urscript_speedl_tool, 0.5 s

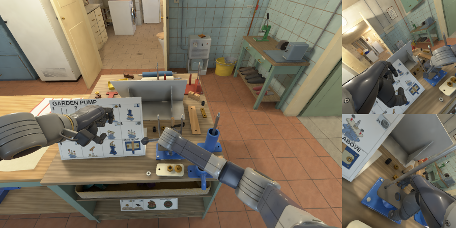R -1 659 474, 10 99 2, -3 -2 100, 74, tips 15 2 124, 23 91 126, 6 91 126, -10 40 66, -22 39 59. L -202 389 340, 17 95 26, -23 29 -93, 20, tips 17 -23 106, 17 -72 108, 6 -43 74, -10 -40 66, -21 -39 60. Base. Head 0 43. Camera 718, 0 68 73, 100 0 0

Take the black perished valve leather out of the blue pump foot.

speedl(in_tool([0.004, 0.003, -0.006, 0.00, 0.00, 0.00]), a=5) # right
rq_move(90) # right
set_thumb([0.000, 0.015, 0.000]) # right
set_index([0.000, -0.009, 0.000]) # right
set_middle([0.000, -0.016, 0.000]) # right
set_ring([0.000, 0.000, 0.000]) # right
set_little([0.000, 0.000, 0.000]) # right
speedl(in_tool([0.000, 0.000, 0.000, 0.00, 0.00, 0.00]), a=5) # left
rq_move(202) # left
set_thumb([0.000, 0.000, 0.000]) # left
set_index([0.000, 0.000, 0.000]) # left
set_middle([0.000, 0.000, 0.000]) # left
set_ring([0.000, 0.000, 0.000]) # left
set_little([0.000, 0.000, 0.000]) # left
set_base([0.000, 0.000, 0.000])
set_head([0.00, 0.00])
